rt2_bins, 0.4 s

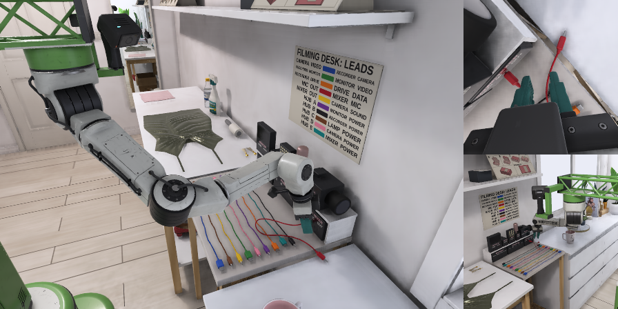R 921 -266 875, 27 -5 -96, -54 -84 -10, 27. Base. Camera 473 -799 1492, 30 82 -48, 94 -35 -1

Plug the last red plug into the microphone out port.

0 128 113 124 139 132 88 190 128 128 128
